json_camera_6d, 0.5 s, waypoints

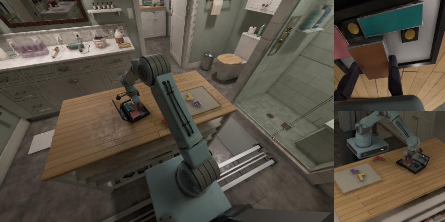R -231 -59 809, 1 64 77, -58 -62 52, 52. Camera 633, 0 -64 -77
{"arm": {"position": [-0.231, -0.059, 0.809], "rotation": [-0.812, 0.452, -0.368, -0.583, -0.621, 0.524], "gripper": 0.052}}

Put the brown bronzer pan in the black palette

{"arm": {"position": [-0.231, -0.049, 0.819], "rotation": [-0.813, 0.452, -0.368, -0.583, -0.621, 0.524], "gripper": 0.043}}
